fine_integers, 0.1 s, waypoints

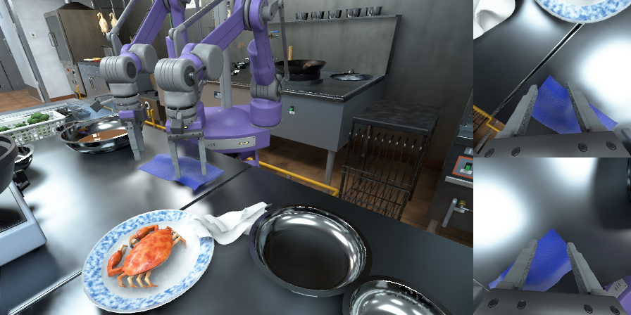R 326 -276 858, 0 0 -100, -100 -10 0, 55. L 469 -103 858, 0 0 -100, 9 -100 0, 55. Camera 1032 0 1181, -89 3 -46, 5 100 -5
32591,-27566,85842,-23272,21095,0,5503,46855,-10299,85848,31364,1441,-55,5459

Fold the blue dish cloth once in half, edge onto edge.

33162,-27641,82523,-23230,21168,-16,5504,46581,-9737,82528,31367,1570,-35,5459
